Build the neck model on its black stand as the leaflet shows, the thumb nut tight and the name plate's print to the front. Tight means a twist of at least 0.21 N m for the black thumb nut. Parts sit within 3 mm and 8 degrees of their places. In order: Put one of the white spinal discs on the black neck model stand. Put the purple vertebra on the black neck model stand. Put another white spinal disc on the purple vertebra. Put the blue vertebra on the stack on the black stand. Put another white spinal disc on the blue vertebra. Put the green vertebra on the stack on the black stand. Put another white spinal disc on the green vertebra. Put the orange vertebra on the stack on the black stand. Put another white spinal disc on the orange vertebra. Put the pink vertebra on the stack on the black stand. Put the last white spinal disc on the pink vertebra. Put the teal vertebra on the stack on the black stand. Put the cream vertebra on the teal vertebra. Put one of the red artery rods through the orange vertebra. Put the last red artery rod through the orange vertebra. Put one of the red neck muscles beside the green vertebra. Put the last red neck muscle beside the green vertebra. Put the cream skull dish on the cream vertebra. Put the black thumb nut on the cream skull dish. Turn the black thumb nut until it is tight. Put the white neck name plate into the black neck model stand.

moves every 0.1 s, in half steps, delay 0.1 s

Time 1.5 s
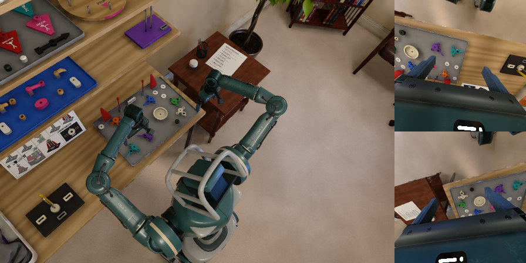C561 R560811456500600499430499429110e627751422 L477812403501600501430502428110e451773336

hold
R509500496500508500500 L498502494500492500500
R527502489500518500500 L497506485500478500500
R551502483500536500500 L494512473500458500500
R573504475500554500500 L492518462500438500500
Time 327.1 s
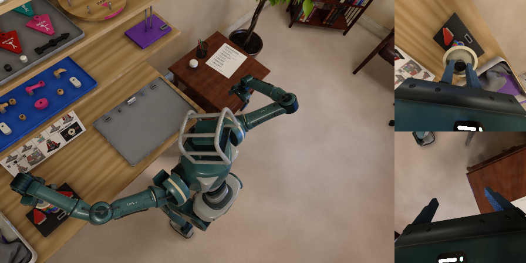C561 R622871505498600501439499579110e659782448 L385831332502600501488501401027e451801313

hold
hold
L500500500500500500500
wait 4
L500500500500500500514
L500500500500500500508
hold
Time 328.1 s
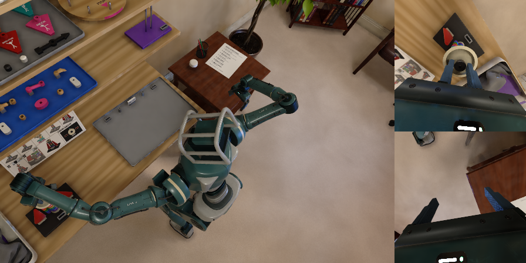C561 R622871505498600501439499579110e659782448 L385831332502600501489501401037e451801313

hold
L496500501501484504500
L494500500499442504500
L493500498499406502500
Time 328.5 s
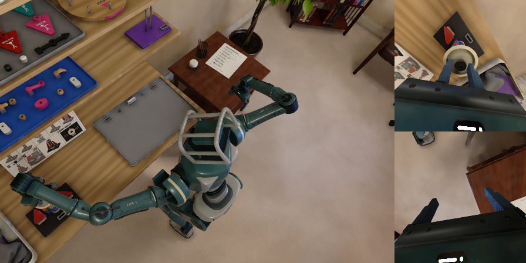C561 R622871505498600501439499579110e659782448 L385831332500600502498502400035e451801313

L496500499500394500500
L498500501500392500500
L500500500500392500500
L502502499500392500500
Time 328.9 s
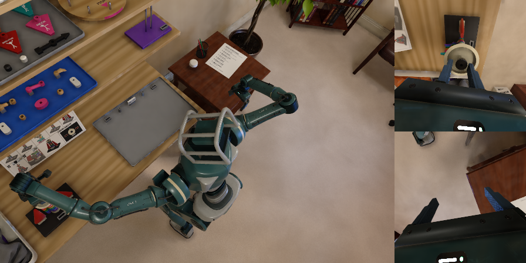C561 R622871505498600501439499579110e659782448 L385831333499600500576501435035e451801314

L502502499500392500500e503496497
L500500500500392500500
L500498500500392500500
L500500500500392500500
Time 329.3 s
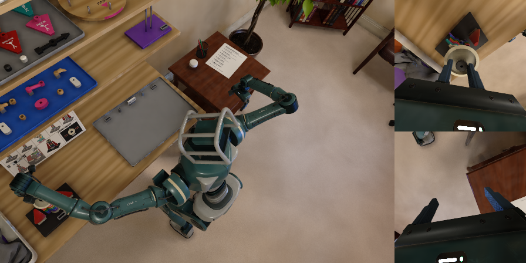C561 R622871505498600501439499579110e659782448 L385831334499600499600501509035e451801314

L500500500500392500500
L500500500500392500500
L500500500500392500500
L500500500500392500500
